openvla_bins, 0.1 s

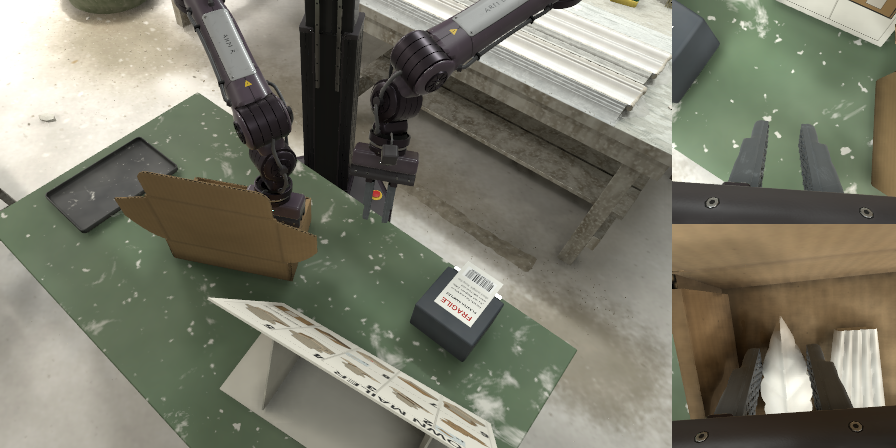R -123 36 1009, -7 73 68, -98 -19 11, 35. L 73 -20 911, -12 88 47, -98 -19 10, 24. Base. Camera 1690, 3 -59 -80

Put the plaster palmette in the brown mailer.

128 130 131 128 128 128 62 128 128 128 128 128 128 55 128 128 128
